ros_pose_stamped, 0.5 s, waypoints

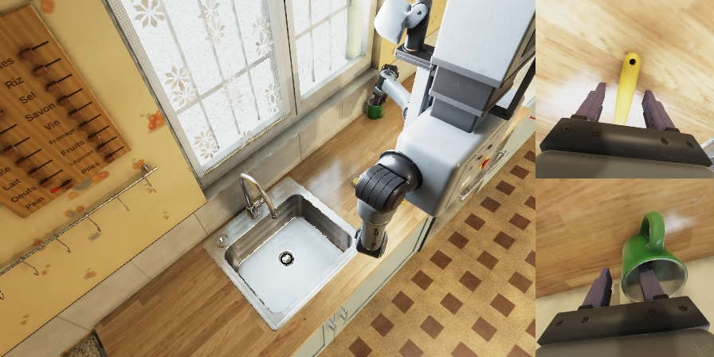R 563 -533 67, 14 -2 -99, 13 99 0, 46. L 177 -112 16, 0 0 -100, -28 96 0, 62. Base. Camera -219 727 1325, 53 -32 -78, -66 -74 -15
right_pose: {position: {x: 0.5626, y: -0.5327, z: 0.0672}, orientation: {x: 0.064, y: 0.995, z: -0.005, w: 0.069}}
right_gripper: {position: 0.0460}
left_pose: {position: {x: 0.1770, y: -0.1124, z: 0.0160}, orientation: {x: -0.142, y: 0.990, z: 0.001, w: 0.001}}
left_gripper: {position: 0.0620}
base: {forward: 0.0000, left: 0.0000, turn_left: 0.000}

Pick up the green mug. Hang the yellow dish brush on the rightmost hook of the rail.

right_pose: {position: {x: 0.5627, y: -0.5329, z: 0.0673}, orientation: {x: 0.064, y: 0.995, z: -0.006, w: 0.070}}
right_gripper: {position: 0.0060}
left_pose: {position: {x: 0.1772, y: -0.1124, z: 0.0160}, orientation: {x: -0.145, y: 0.989, z: 0.000, w: 0.000}}
left_gripper: {position: 0.0247}
base: {forward: 0.0005, left: -0.0001, turn_left: 0.000}
